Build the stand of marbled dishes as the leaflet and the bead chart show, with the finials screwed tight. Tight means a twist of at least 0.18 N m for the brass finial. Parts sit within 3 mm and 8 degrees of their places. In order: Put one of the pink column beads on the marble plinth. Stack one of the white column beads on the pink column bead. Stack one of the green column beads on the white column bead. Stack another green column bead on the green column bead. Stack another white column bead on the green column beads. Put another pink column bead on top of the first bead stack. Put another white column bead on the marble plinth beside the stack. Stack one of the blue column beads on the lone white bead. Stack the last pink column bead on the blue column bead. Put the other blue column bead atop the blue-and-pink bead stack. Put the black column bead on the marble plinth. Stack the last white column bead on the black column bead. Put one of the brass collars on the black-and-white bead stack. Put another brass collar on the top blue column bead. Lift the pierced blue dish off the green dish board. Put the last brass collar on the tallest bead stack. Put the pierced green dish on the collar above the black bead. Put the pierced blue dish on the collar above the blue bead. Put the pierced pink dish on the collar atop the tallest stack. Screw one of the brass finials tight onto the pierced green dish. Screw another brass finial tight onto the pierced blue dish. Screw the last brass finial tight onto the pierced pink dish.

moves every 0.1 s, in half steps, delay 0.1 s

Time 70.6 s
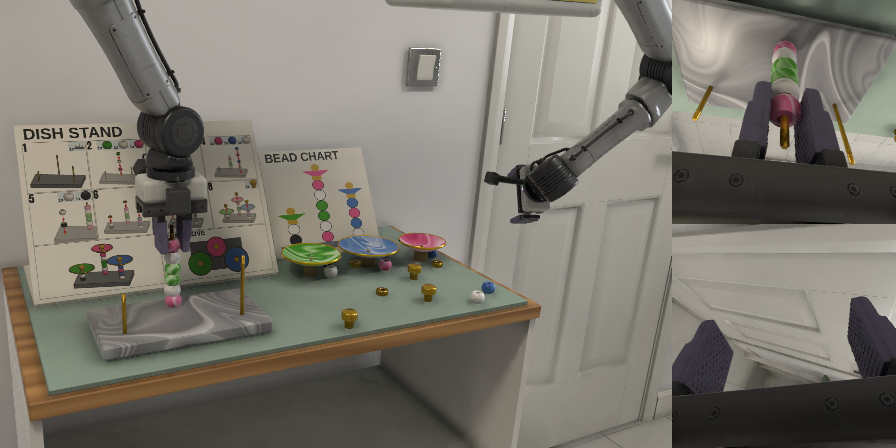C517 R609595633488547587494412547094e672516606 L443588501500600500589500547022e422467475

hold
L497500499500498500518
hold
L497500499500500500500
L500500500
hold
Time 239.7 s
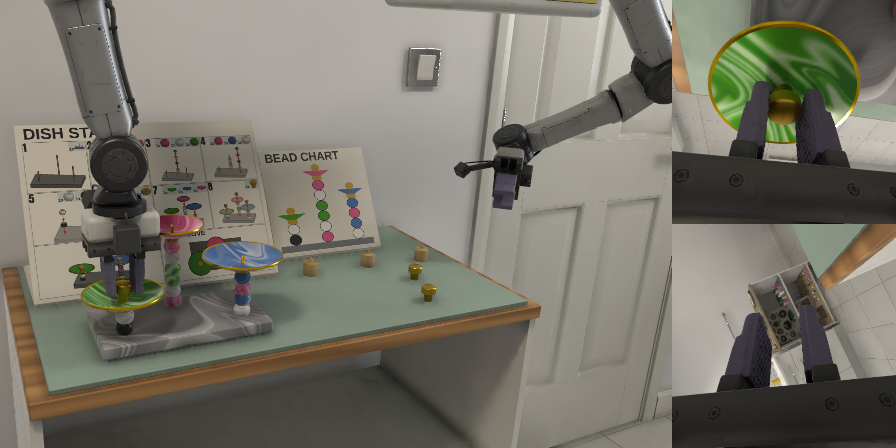C517 R588583582474544414513590542026e668519608 L432595475501600501592499539025e423468473

L496498498500608500500
L496498498500608500500
L496498498501608502500
L496498498501608502500
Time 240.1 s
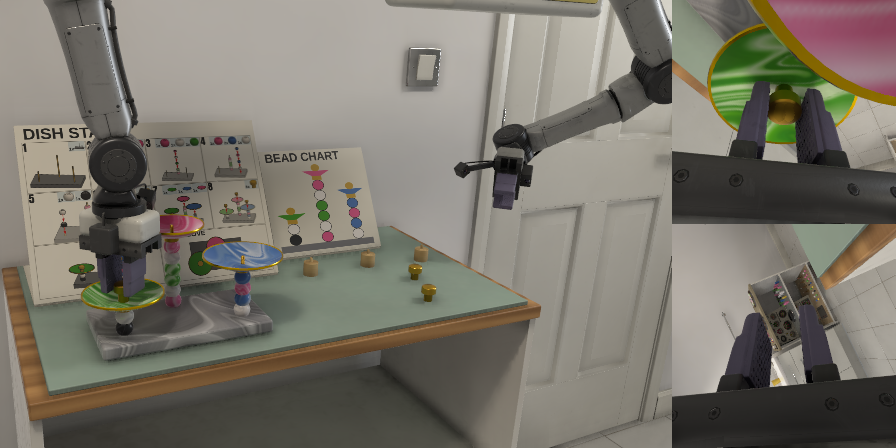C517 R588583582474544414513590542026e668519608 L431595475501600500593499463025e423468473

L496498498498608501500
L496498498498608501500
L497498499501608502500
L497498499501608502500
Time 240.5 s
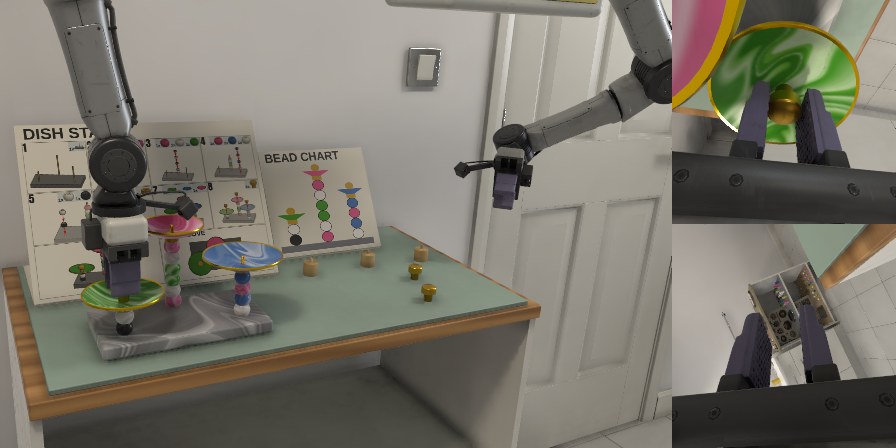C517 R588583582474544414513590542026e668519608 L431595476501600500540499408025e423468473

L497498499501608502500
L499498498500610500500
L497498499500608500500
L497498499500608500500
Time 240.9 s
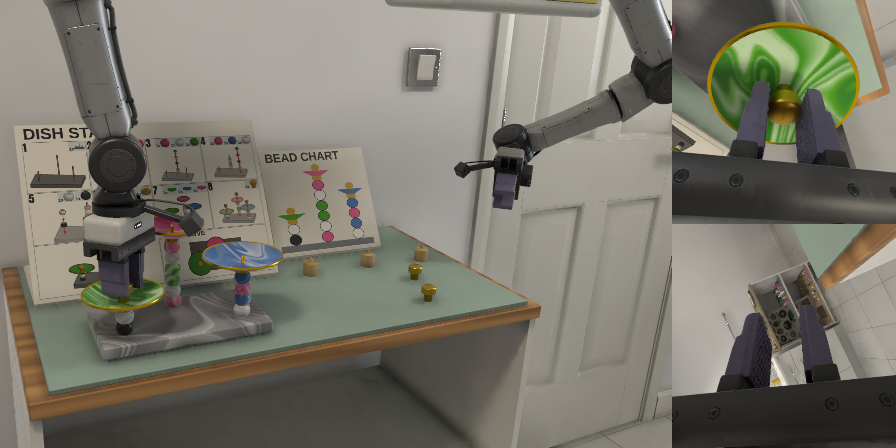C517 R588583582474544414513590542026e668519608 L432595476501600500464500407025e423468474

L497498499500608500500
L497498499500608500500
L497498499501608502500
L497498499501608502500
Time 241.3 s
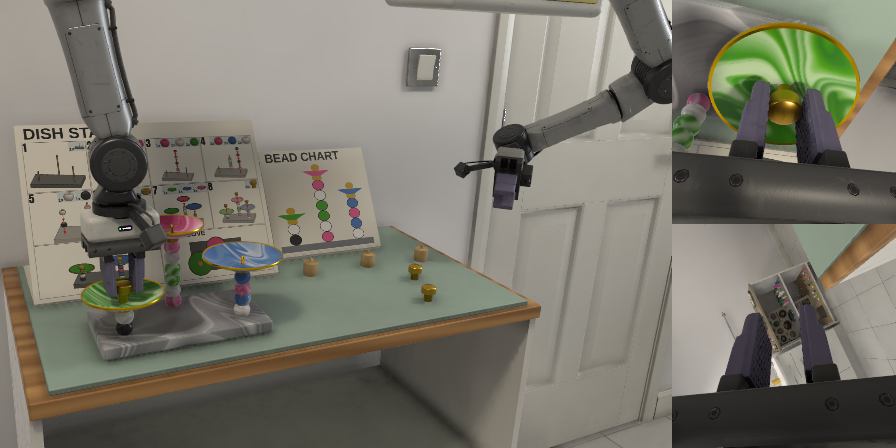C517 R588583582474544414513590542026e668519608 L432595476500600499409500459025e422468474

L497498499500608500500
L497498499500608500500
L497498499500608500500
L497498499500602500515
